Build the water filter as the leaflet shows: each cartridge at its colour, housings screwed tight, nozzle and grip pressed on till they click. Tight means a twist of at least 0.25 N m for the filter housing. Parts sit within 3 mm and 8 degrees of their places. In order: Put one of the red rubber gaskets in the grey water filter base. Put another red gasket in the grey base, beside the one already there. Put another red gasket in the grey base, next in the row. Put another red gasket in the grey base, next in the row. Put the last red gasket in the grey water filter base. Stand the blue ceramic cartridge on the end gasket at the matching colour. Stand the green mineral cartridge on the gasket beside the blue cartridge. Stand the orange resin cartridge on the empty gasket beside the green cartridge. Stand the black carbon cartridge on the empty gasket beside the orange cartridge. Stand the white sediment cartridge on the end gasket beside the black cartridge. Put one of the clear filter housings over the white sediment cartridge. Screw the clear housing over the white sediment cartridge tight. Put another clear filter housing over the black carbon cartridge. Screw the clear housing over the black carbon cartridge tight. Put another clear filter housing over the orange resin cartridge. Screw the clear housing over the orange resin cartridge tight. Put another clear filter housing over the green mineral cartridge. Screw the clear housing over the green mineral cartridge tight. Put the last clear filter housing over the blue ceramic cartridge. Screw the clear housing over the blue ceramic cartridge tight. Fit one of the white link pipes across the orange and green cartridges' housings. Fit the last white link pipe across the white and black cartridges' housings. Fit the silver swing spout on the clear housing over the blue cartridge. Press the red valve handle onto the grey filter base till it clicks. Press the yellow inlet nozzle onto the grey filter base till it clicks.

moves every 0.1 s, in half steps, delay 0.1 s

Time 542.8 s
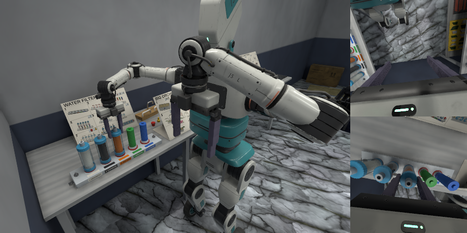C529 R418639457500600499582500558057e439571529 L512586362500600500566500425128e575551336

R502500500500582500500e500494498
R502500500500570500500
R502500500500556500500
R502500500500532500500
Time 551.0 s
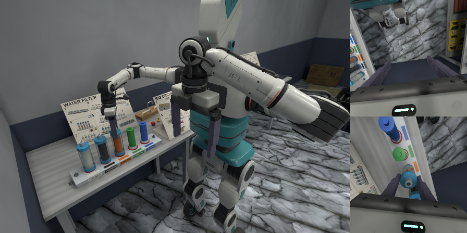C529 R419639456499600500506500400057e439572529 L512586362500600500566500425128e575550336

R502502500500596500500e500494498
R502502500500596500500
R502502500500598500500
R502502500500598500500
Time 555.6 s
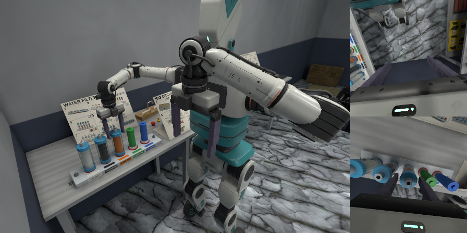C529 R418640457501600500555500584072e439571528 L512586362500600500566500425128e575550336

R500500500500406500500
R500500500500406500500
R500500500500406500500e502494502
R500500500500406500500
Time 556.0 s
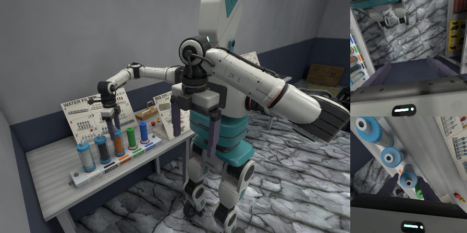C529 R418640456501600501485500599072e439571528 L512586362500600500566500425128e575550336

R500498498498406500500
R500500500500406500500
R500500500500406500500
R500500500500406500500
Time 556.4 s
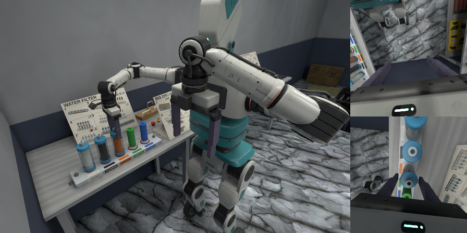C529 R418639456500600501423500564072e439572528 L512586362500600500566500425128e575551336

R500500502500408500500e500496500
R500500500500408500500e500494500
R500502500500406500500
R500502500500406498500
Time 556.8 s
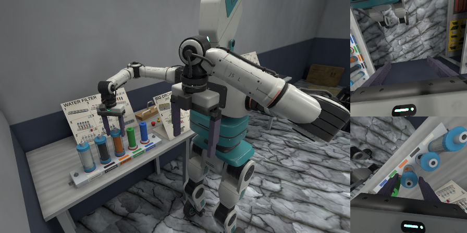C529 R418640456500600501400500497072e439571529 L512586362500600500567500425128e575550336

R500500500500406498500
R500500500500406500500
R500500500500406500500
R500500500500406500500
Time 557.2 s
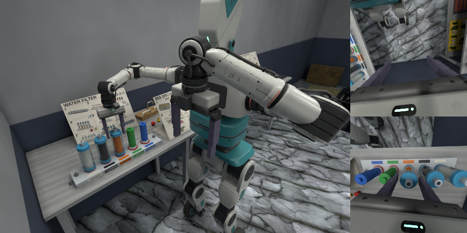C529 R419640456500600501427500432072e439572529 L512586362500600500566500425128e575550336

R500500500500406500500e502492500
R500498500500406500500
R500498498500406500500
R500500500500406500500
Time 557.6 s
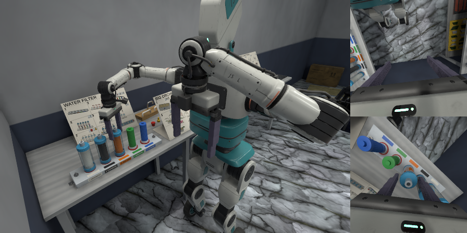C529 R419640456499600500491500400072e439571529 L512586362500600500566500425128e575551336

R500500500500406500500
R500500500500406500500
R500500500500408500500
R500500502500410500500e500496500
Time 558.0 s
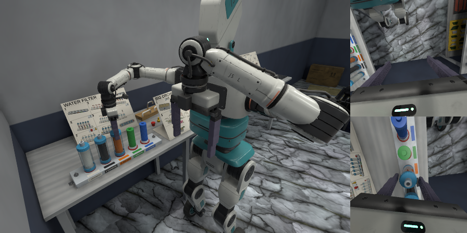C529 R419639457499600499559500419072e439572529 L512586362500600500566500425128e575551336

R500500502500418500500e500494500
R500500500500430500500
R500502500500458500500
hold
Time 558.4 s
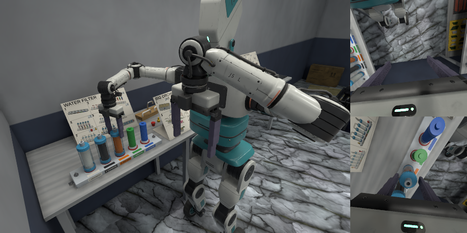C529 R419640457500600499591500458072e439572529 L512586362500600500567500425128e575550336

R500500500
hold
R500500500500500500497
hold
hold
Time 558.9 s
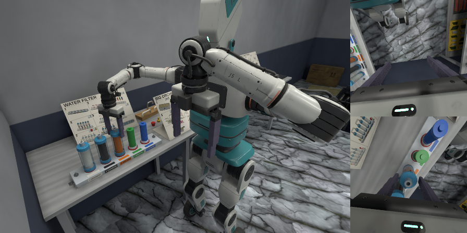C529 R419640457500600499591500458069e439572529 L512586362500600500566500425128e575550336

R500500500500500500497
hold
R500500500500500500497
hold
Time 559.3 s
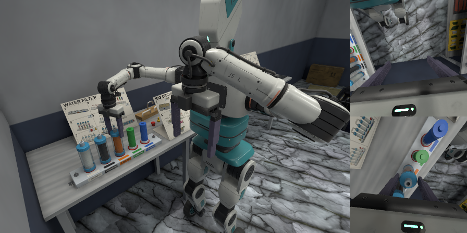C529 R419640457500600499591500458063e439572529 L512586362500600500566500425128e575550336

R500500500500500500497
hold
R500500500500500500497
hold
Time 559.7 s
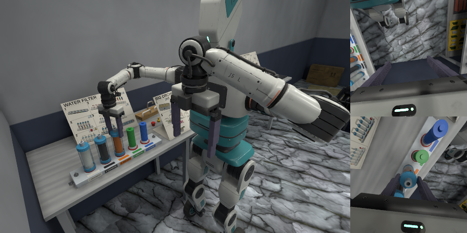C529 R418640457500600499591500458057e439572529 L512586362500600500566500425128e575550336

R502500500500500500497
hold
R502500500500500500497
hold
R502500500500500500497
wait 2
R502502498500514500500
R502504500500526500500
R502504500500526500500
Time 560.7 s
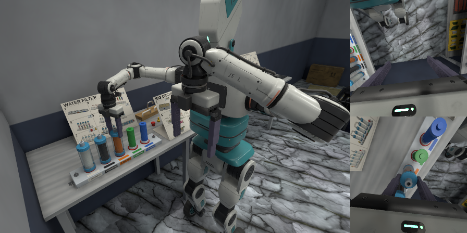C529 R418640457500600499586500450057e439572529 L512586362500600500566500425128e575550336

R502504500500528500500
R502504500500550500500
R502504500500574500500
R502504500500588500500
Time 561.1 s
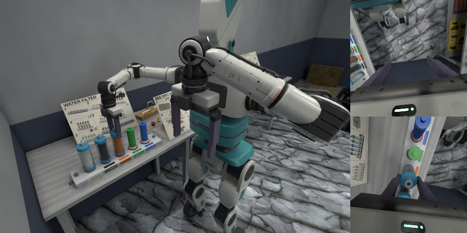C529 R418640457499600499562500421057e439572529 L512586362500600500566500425128e575550336

R502502500500596500500e500496498 Le500502500
R502502500500600500500e500494498
R502502500500600500500e500498498
R502502500500598500500e500500498
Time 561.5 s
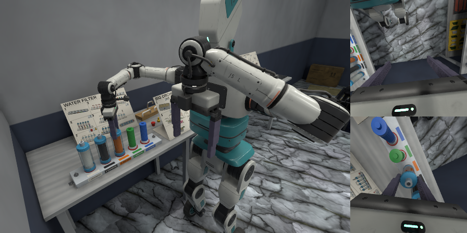C529 R419640456499600500492500400057e439571529 L512586362500600500566500425128e575550336

R502502500500598500500e500500500
R502502500500598500500e500500500
R502502500500598500500e500500500
R502502500500600500500e500500500
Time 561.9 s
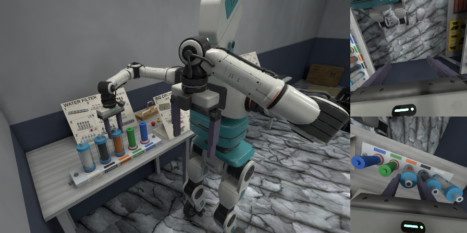C529 R418640456499600501426500433057e439571529 L512586362500600500566500425128e575551336

R502502500500600500500e500500500
R502502500500598500500e500500500
R502502500500598500500
R502502500500598500500
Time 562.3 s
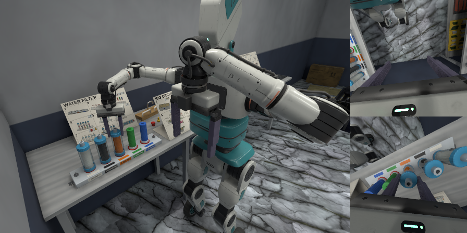C529 R418640456500600501400500503057e439571529 L512586362500600500566500425128e575551336

R502502500500598500500
R502502500500598500500
R502500500500598500500
R502500500500598500500e500494500
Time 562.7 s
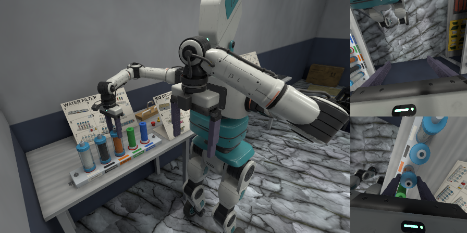C529 R418640456501600501429500571057e439572529 L512586362500600500566500425128e575551336

R502500500500598500500e500492500
R502500500500598500500
R502500500500598500500
R502500500500598500500
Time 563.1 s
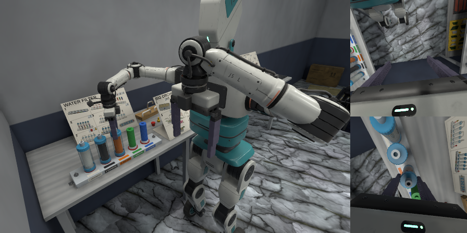C529 R417640456501600500497500600057e439571529 L512586362500600500567500425128e575550336

R502500500500600500500
R502500500500600500500
R502500498500598500500e500494498
R502500500500592500500
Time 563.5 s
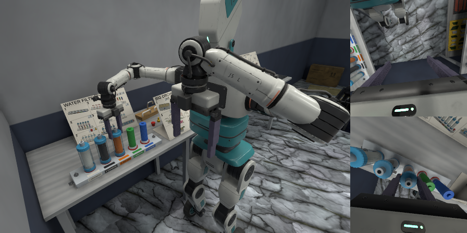C529 R418640457501600499567500574057e439571529 L512586362500600500566500425128e575550336

R502500500500586500500
R502500500500578500500
R500500502500568500500
R500498502500552500500
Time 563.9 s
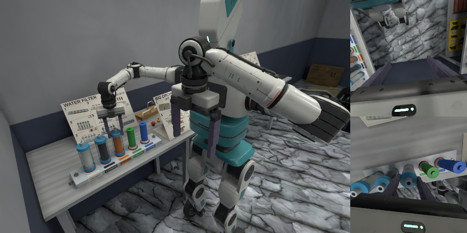C529 R418640457500600499597500526057e439571529 L512586362500600500566500425128e575550336

R500498502502540500500
R500500502500524500500
R502500502500510500500
hold
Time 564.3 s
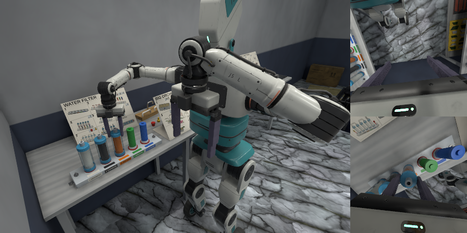C529 R418640457500600499600500508057e439572529 L512586362500600500566500425128e575550336

R502500502500500500497
R502500502500500500497
R502500502500500500493
hold
hold
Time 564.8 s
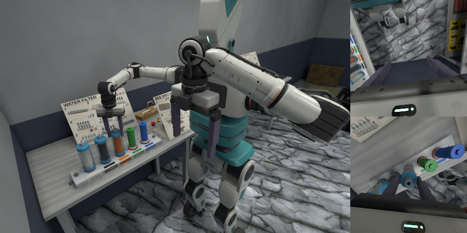C529 R418640457500600499600500508056e439572529 L512586362500600500566500425128e575550336

R502500502500500500504
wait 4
R502500502500504500500
R502500502500508500500
hold
hold
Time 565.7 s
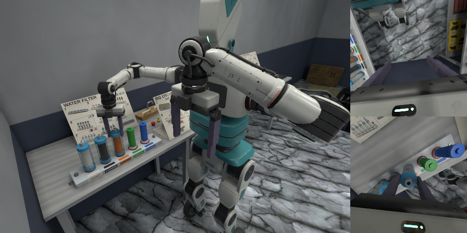C529 R418640457500600499600500505056e439572529 L512586362500600500566500425128e575550336

hold
hold
hold
hold
hold
R502500502502502500516
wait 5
R502500502500502500500
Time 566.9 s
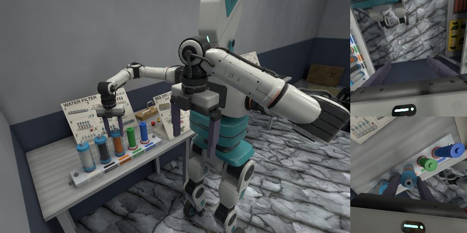C529 R418640457500600499600500505056e439572528 L512586362500600500566500425128e575550336

hold
hold
R498500500
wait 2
R500494500500490500500
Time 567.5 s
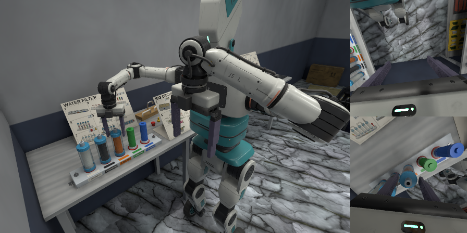C529 R418640457500600499600500504072e439572529 L512586362500600500566500425128e575550336

R500490500500476500500
R500488500500470500500
R500486500500466500500
R500484500500464500500
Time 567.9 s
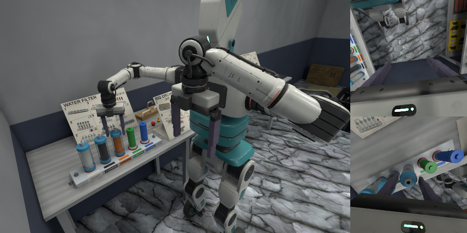C529 R418638457500600499597500522072e439571529 L512586362500600500566500425128e575550336

R500484500500464500500e500490498
R500484500500466500500e500488496
R500484500500466500500
R500486500500464500500
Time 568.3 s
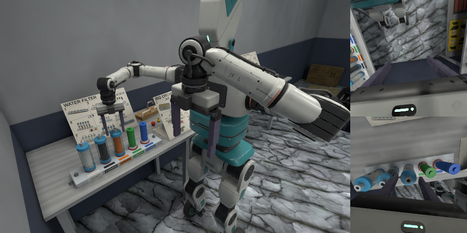C529 R418634457500600499588500548072e439569529 L512586362500600500567500425128e575550336

R500486500500464500500
R500486500500464500500
R500484500500464500500
R500484500500464500500
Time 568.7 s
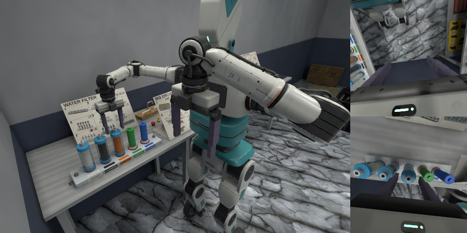C529 R418631457500600499571500571072e439569529 L512586362500600500566500425128e575550336

R500484500500464500500
R500484500500466500500
R500486500500466500500
R500486498500464500500
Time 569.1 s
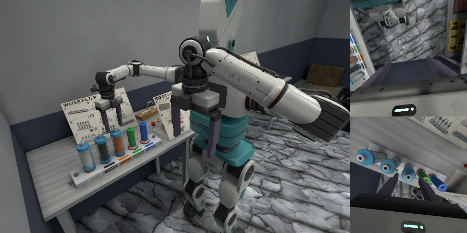C529 R418628457501600499549500587072e439568528 L512586362500600500566500425128e575550336

R500486498500464500500
R502488498500464500500
R503490496500464500500
R505490493500466500500
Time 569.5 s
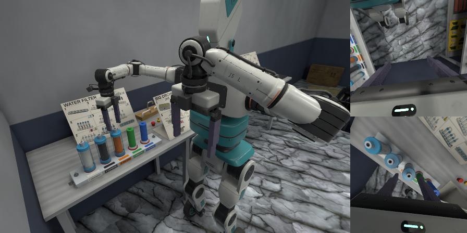C529 R418625456501600499522500598072e438568528 L512586362500600500566500425128e575550336

R505490491500466500500
R507494489500464500500e497490488
R509496489502464500500
R508496487500464500500
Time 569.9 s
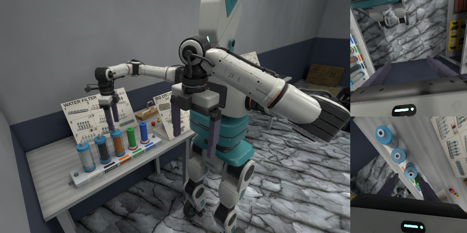C529 R419623454501600500495500600072e438566525 L512586362500600500566500425128e575550336

R508496487500464500500
R511498489500466500500
R510498487500466500500
R510496487500464500500
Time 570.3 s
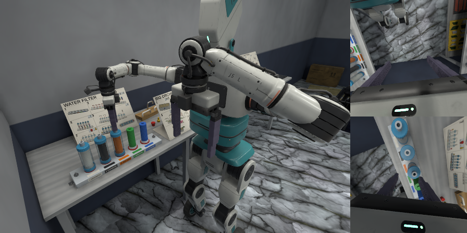C529 R422622451501600500468500595072e437566523 L512586362500600500566500425128e575550336

R510496487500464500500
R508496487500466500500
R508498487500468500500
R507498489500474498500
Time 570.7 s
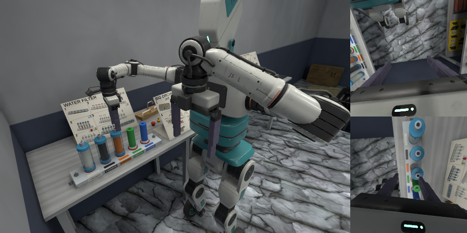C529 R424621448500600501443500582072e436566521 L512586362500600500566500425128e575550336

R505498493500478498500
R503500496500488500500
R502500498
hold
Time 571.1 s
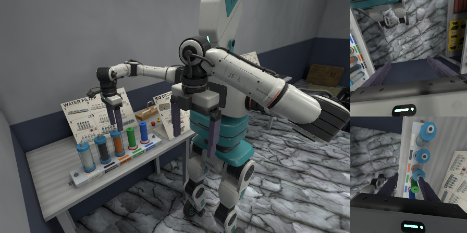C529 R425621446501600501433500574072e436566519 L512586362500600500566500425128e575550336

hold
B499500500
B495500500
B490500500
B485500500
